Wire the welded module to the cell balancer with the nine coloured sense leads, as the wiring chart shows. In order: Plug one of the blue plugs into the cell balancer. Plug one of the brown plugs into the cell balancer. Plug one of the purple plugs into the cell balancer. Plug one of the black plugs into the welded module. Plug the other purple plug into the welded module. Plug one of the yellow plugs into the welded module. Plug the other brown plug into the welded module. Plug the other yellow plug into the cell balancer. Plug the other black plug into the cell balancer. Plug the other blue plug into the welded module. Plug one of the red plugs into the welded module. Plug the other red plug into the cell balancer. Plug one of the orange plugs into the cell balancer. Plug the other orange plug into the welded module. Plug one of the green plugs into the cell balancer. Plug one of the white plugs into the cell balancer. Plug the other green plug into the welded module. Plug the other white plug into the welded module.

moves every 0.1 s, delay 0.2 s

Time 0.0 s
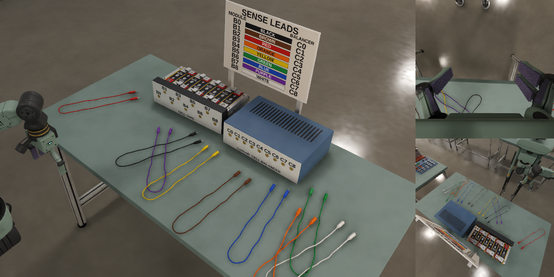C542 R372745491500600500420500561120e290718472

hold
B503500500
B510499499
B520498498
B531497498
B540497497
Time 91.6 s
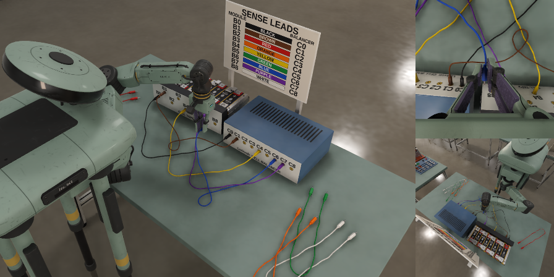C542 R495753558500600499417501556010e406712567

R485514549e487514501
R488528537e489518502
R494539521501501500500e493521503
R498537508e494517502
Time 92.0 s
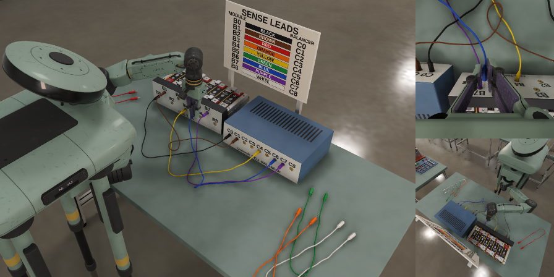C542 R487757579500600499418501557010e400718567

R499526501
R500513499
R500505500
hold
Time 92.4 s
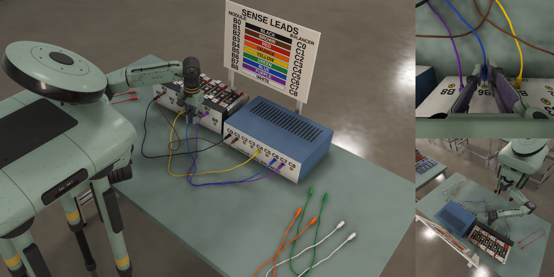C542 R486770582500600500418500558010e398723568

hold
R503499503
R505499507500501499500
R507499509
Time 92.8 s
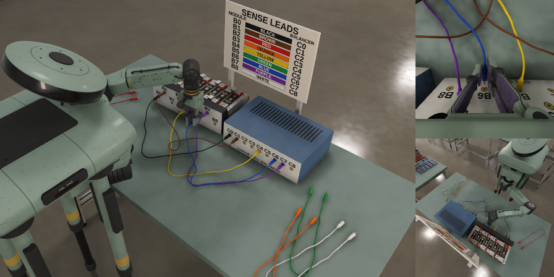C542 R486771583500600500418500558010e399724568

R507500509
R507500509
R508500510
R506500507501500500500
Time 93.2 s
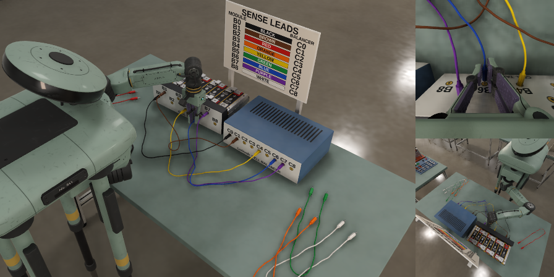C542 R489771586500600499419501558010e402724569

hold
R501501501
R500501500
hold
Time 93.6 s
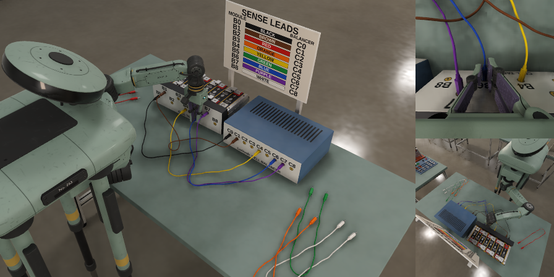C542 R490770588499600499419500558010e403724569

R500500500
hold
hold
R500500500500500500514
R500500500500500500512
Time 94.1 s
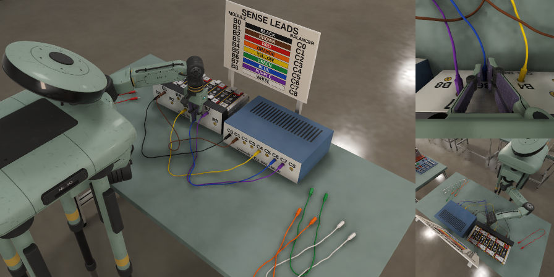C542 R490771588500600500419500558010e402724569

hold
hold
R500491500
R500476500e503486498
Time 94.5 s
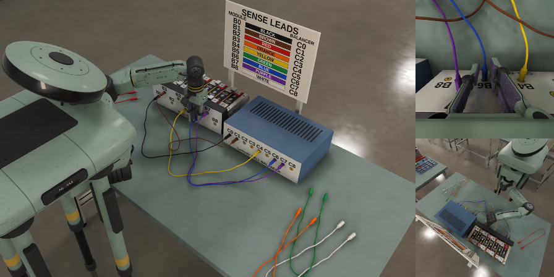C542 R490771588500600500419500558022e402724569

R495464504500501500500e499478495
R483459511500502500500e490467489
R470466519500504500500e480473487
R460481526500508500500e474491489
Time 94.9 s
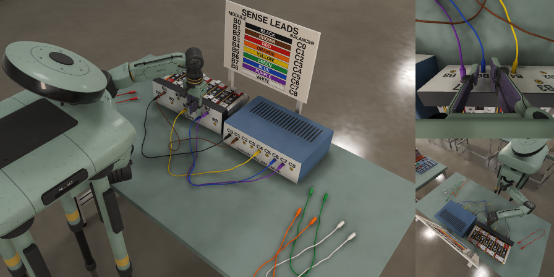C542 R487757590500600500420500560022e401715567

R455495531499510500500e473505492
R453501532499511500500e472507491
R452502531500512500500e473496487
R453503530501512500500e476495487
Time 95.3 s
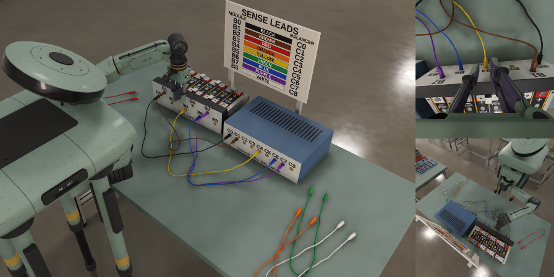C542 R468752602501600499429501570022e389714562

R452503530501511501500e479502490
R451504531500511501500e482507492
R452503531500511500500e486507494
R453503531500512500500e489506495
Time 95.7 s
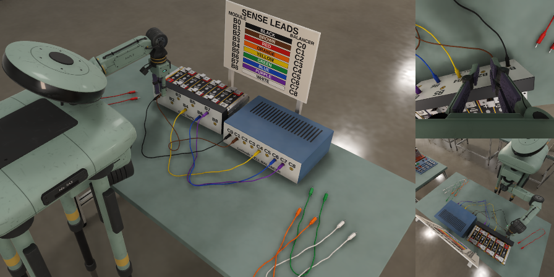C542 R449753613500600499440501580022e382714558

R452504532501512501500e492506497
R453507532501511501500e495507499
R457513530501510501500e496509500
R462522527501509501500e496512500
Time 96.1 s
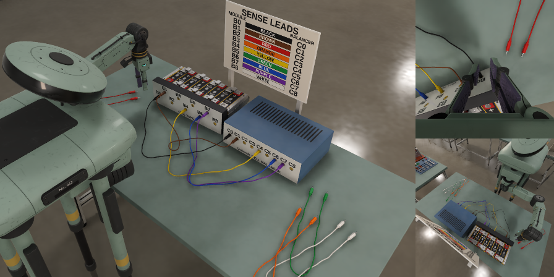C542 R426756628501600499457501590022e376717556

R471527520501507500500e496513501
R485526511
R495519504
R500509501
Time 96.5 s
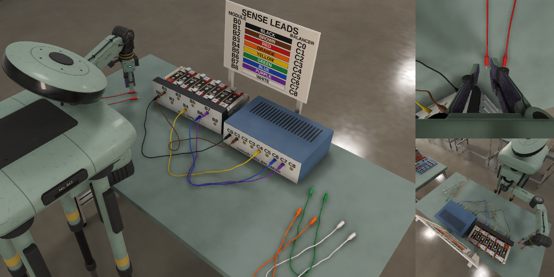C542 R413766636501600499466501594022e375723556

R500502500500500501500
hold
hold
R501515500
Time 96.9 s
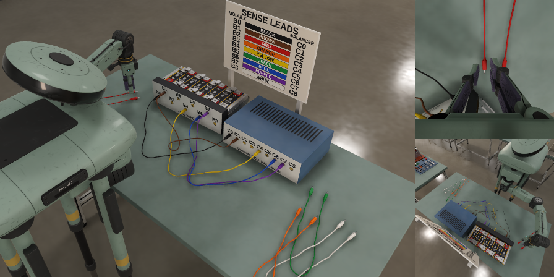C542 R413768636500600499466500594022e375724557

R501530500
R500532500
R500524499e496510499
R500513499501500500500
